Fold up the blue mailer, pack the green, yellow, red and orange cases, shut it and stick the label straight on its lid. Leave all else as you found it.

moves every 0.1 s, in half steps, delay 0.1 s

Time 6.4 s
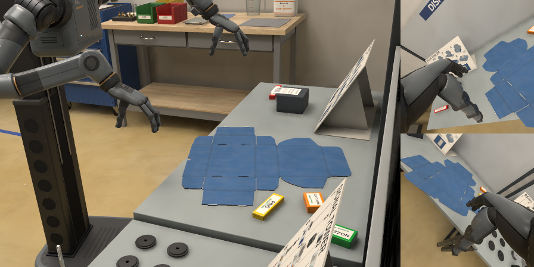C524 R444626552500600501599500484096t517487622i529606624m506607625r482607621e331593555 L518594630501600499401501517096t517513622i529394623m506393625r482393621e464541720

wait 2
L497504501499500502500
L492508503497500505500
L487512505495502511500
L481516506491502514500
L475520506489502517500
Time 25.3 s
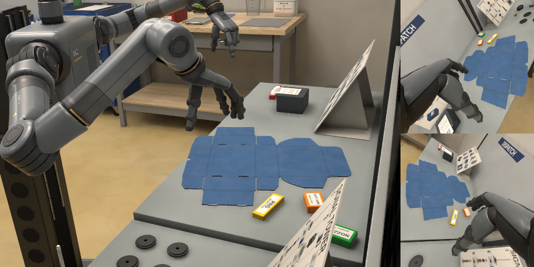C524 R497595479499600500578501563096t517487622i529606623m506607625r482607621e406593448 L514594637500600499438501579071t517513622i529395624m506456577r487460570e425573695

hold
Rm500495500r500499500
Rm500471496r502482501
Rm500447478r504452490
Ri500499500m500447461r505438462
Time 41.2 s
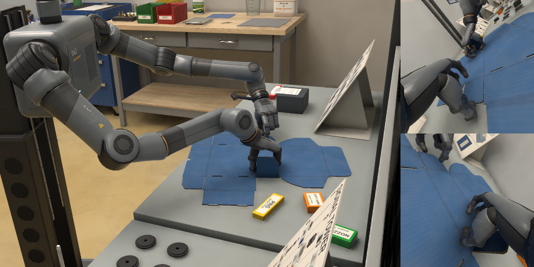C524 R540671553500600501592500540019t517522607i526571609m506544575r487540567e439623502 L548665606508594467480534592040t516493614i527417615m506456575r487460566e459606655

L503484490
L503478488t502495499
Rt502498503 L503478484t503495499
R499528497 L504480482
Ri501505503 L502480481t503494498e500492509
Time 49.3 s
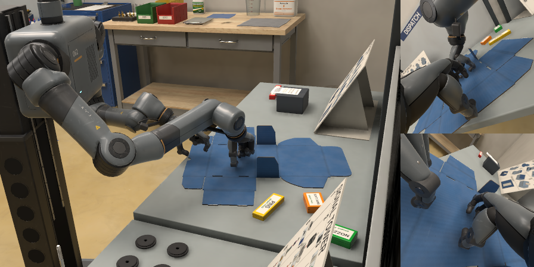C524 R520670564499600500545500589023t517519607i526573609m506544575r487540567e436622493 L484661568534594490410535525037t517490614i527417615m506456575r487460566e383641642

R500530500 L491526496
R499538497499500502500 L496520498
R499542497 L502516501
Rt500501501i500499501m500500499r500500499 L508512502
Rt500504501i500496501m500500497r500500497 L508510502499498502500
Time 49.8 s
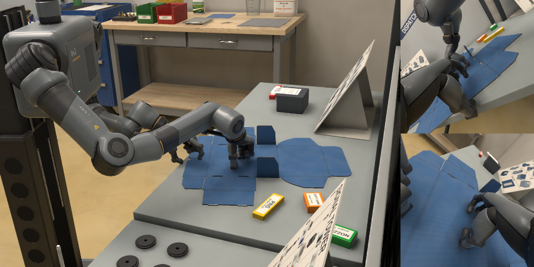C524 R520671565500600500545500589022t517520606i526573607m506544575r487540567e437622494 L481666567534593490410535526037t517490614i527417615m506456575r487460566e382640642

R498540499t500507500i499493499 L508508502
Rm500500497r500500497 Lt500501501
Ri500495500m500500497r500500497 Lt500502501
Rt501504502i500499502m500500497r500500497
Rt501502502i500502502m500500497r500500497 Lt500502501
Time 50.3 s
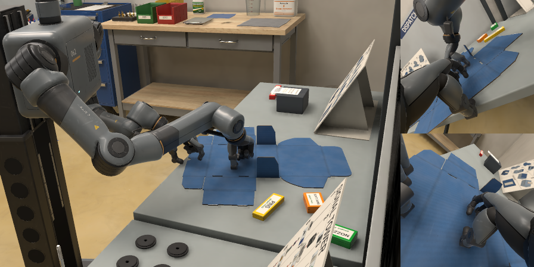C524 R520671564500600500546501589016t517523604i526567606m506544570r487540562e437622494 L482666567534594490410535525036t517489613i527417615m506456575r487460566e382641641

Rt500500503i500503503m500500497r500500497
Rt500498503i500504503m500500497r500501498 Lt500502501
Rt500497503i500505503m500500499 Lt500503501
Rt500496503m500500501r500501502 L514508503
Rm500500503r500500503 L524506501
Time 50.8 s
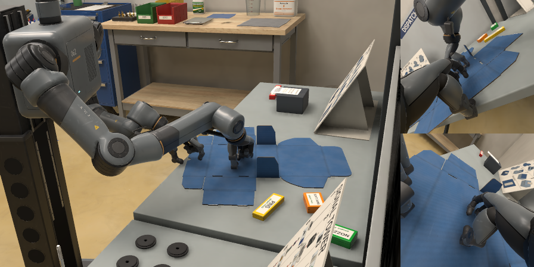C524 R520671565500600500545500589015t517524604i526567606m506544567r487541559e437622494 L482666567534594490410535525036t517489613i527417615m506456575r487460566e382641641

R499536497m500500504r500499503 L532508498
Rr500499503 L535508497
Rm500500502 L527508500
Ri500506503m500500502 L521510502t499498501e513500504
Rr500500501 L520508501t499496500
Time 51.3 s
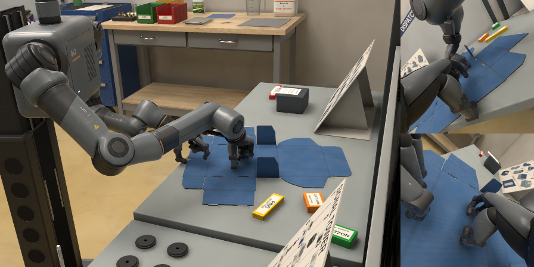C524 R520671565500600500545500589015t517524604i526567605m506544571r487540564e437622494 L486665567533594490409534525042t518495614i527417615m506456575r487460566e386642640

L517504502t499495500
Rr500500501 L517496502t498493499
Rm500500501 L520486501t498492498
L520480501t498491497
L518478500t498491497
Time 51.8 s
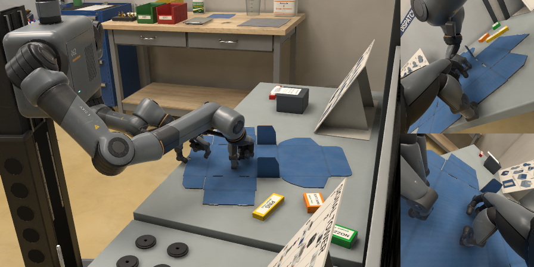C524 R520671565500600500545500589016t517523604i526568606m506544573r487540565e437622494 L487663567532594490409534525042t518495616i527417615m506456575r487460566e388642640

L521476499t498490497
L522476500
L527478500t499490496
Ri500504503 L530480499t499489496
L530482497t499489496
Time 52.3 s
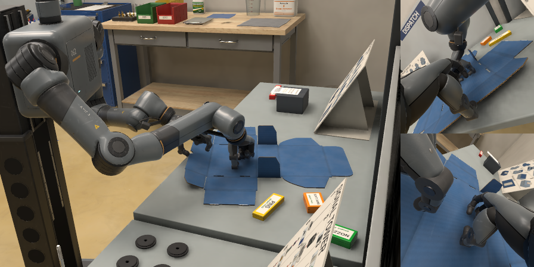C524 R520671565500600500545500589016t516524604i526569606m506544573r487540565e437622494 L488657566533594490409534525040t517493615i527417615m506456575r487460566e390642639

L533484496t499490496
L535490497
L532492498t500495499
L517490502
L497484505t501503502
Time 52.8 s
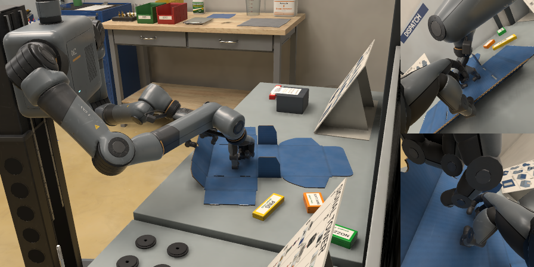C524 R520671565500600500545500589016t516524604i526569606m506544573r487540565e437622494 L493652566533594490409534525031t516484610i527417615m506456575r487460566e395643636

L472500522t501507503
R497536496499500502500 L454528544
L459552562
L474566572e438468568
R495536496 L495560566t500501500
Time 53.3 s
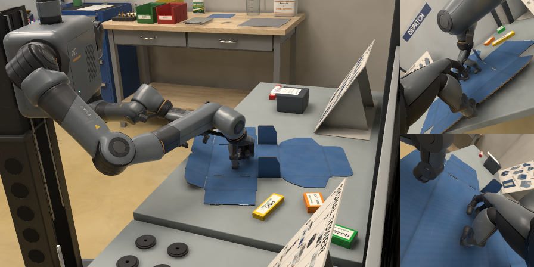C524 R520671565500600500545500589016t517524604i526568606m506544573r487540565e437622495 L485655575534594490410535525036t517489614i527417615m506456575r487460566e384640645

L510544558
L513524537
L508510515
hold
hold
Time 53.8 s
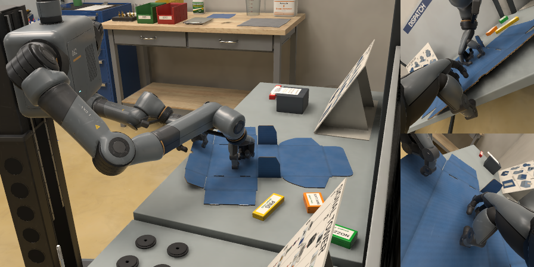C524 R520671565500600500545500589016t517523604i526568606m506544573r487540565e437622494 L485665587534594490410535525037t517490614i527417615m506456575r487460566e378635655

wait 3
L507502499
hold
L504502500
hold
hold
L535504497
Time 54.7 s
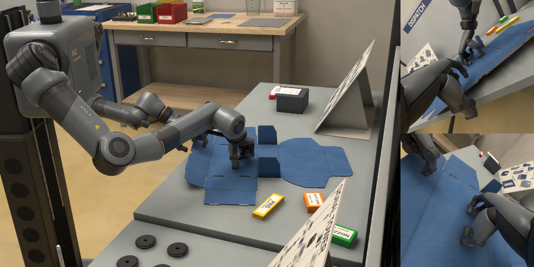C524 R520671565500600500545500589016t517524604i526568606m506544573r487540565e437622494 L485665587534594490410535525037t517490614i527417615m506456575r487460566e378635654

L561502494
L554492495
L534480499
L525470499
L528468498
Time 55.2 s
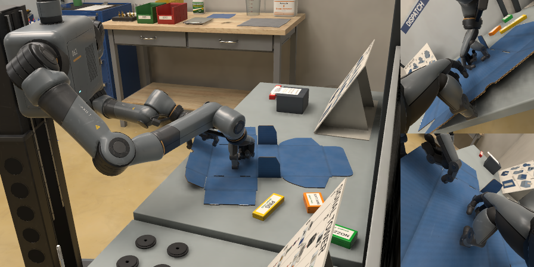C524 R520671565500600500545500589016t517524604i526569606m506544573r487540565e437622494 L494662586534594490410535525038t517491614i527417615m506456575r487460566e388638653

L535470497
L540472495
L545478495t499498499
L547484494t499497499e550502498
L549490495t499496499
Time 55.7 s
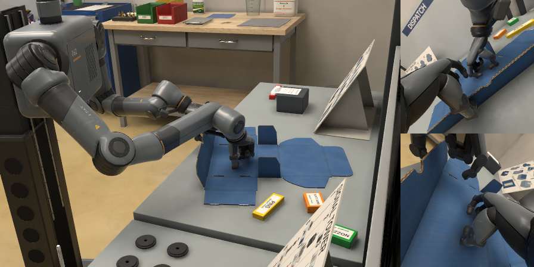C524 R520671565500600500545500589016t517524604i526569606m506544573r487540565e437622494 L503655585534594490410535525039t517492614i527417615m506456575r487460566e398640651

L549498495
L545506495
L542510496t500496498
L539516497
L535520497
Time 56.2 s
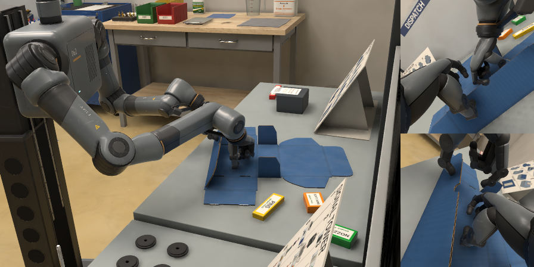C524 R520671565500600500545500589016t517524604i526569606m506544573r487540565e437622494 L513654583533594490410535525038t517490614i527417615m506456575r487460566e408640649

L530522499
L522520500t499498500
L518518500
L513514500
L496504503t499497501
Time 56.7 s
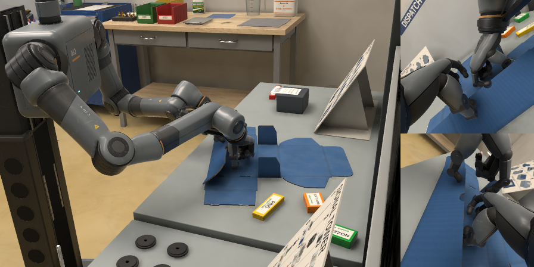C524 R520671565500600500545499589016t516524604i526569606m506544573r487540565e437622494 L518656583533594490410535525038t518490613i527417615m506456575r487460566e412640648

L477492507
L456490508
L445494509
L445504509
L447508508t500500501
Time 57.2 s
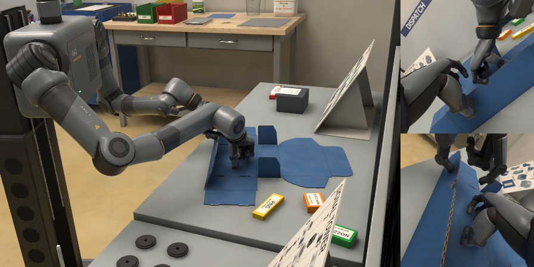C524 R520671565500600500545500589016t516524604i526569606m506544573r487540565e437622494 L508653584534594490410535525035t517488614i527417615m506456575r487460566e404640650

L450502507t500501501
L455494505t500502500e463492517
L476496504e480492513
L497500501
hold
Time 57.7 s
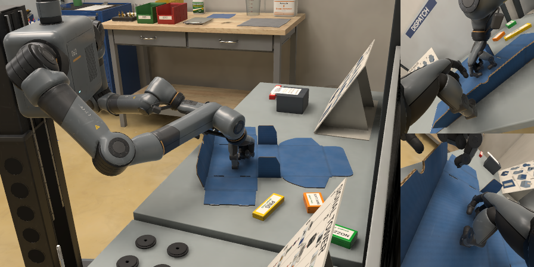C524 R520671565500600500545500589016t516524604i526569606m506544573r487540565e437622494 L495652586534594490410535525037t517490614i527417615m506456575r487460566e393638654

hold
L504504500
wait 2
L504504500
hold
L504504502
hold
L504504500
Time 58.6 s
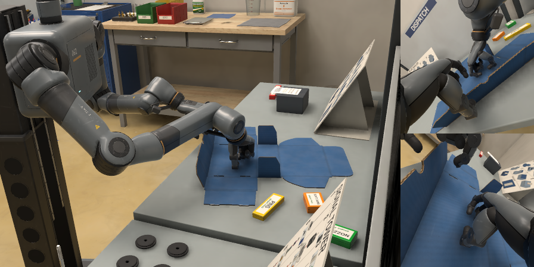C524 R520671565500600500545500589016t516524604i526569606m506544573r487540565e437622494 L495652586534594490410535525037t517490614i527417615m506456575r487460566e392638654

R495528496 L512506508500492500500
R495510496 L521510521500478500500
R504496495 L524512523502476501500
R519490498 L522510510502486501500
R530494499t500498501 L517506502500496500500
